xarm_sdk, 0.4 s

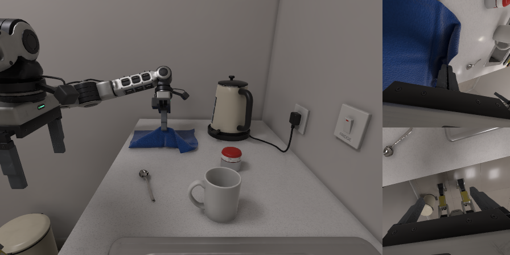R 341 10 1061, 0 0 -100, 0 -100 0, 110. L 530 395 979, 4 -58 -81, 4 -81 58, 2. Camera 607 -348 1275, 3 93 -37, 100 -2 2
right.set_servo_cartesian([340.9, 9.6, 1061.1, -179.9, -0.1, 0.0])
right.set_gripper_position(850)
left.set_servo_cartesian([529.8, 395.3, 978.7, 144.3, -0.5, 3.2])
left.set_gripper_position(14)

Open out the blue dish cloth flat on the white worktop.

left.set_servo_cartesian([531.2, 368.9, 997.5, 159.5, -0.4, 3.1])
left.set_gripper_position(3)
